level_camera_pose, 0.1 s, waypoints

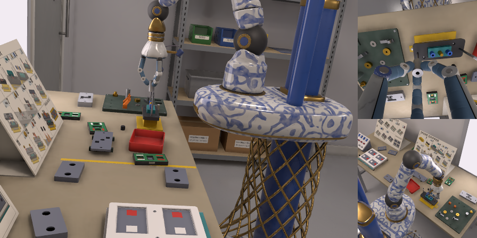R -63 294 1417, 1 100 0, -50 1 -87, 15, tips 0 -15 146, 13 8 146, -14 7 146. Base. Camera 426, 3 29 96, 99 -12 0
R484573604501600500450501413015t500500500i500500500m500500500 B500500500

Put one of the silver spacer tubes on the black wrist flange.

R484581604500600500450500413000t500506497i492496496m507495497
